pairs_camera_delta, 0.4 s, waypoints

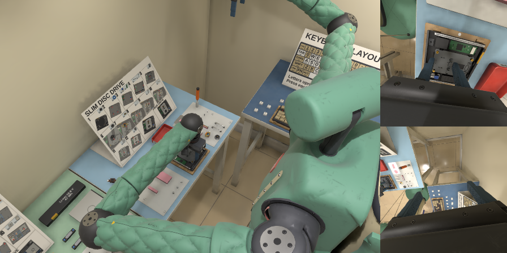R 212 -531 1395, 0 63 78, 44 -70 57, 110. L 7 122 1381, 0 63 78, -84 -42 34, 44. Camera 1978, 0 -63 -78

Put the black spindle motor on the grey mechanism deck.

R: position x=+0 y=+0 z=+0 | L: position x=+1 y=-6 z=-7 rotation rx=-0.1 ry=+0.3 rz=+1.1
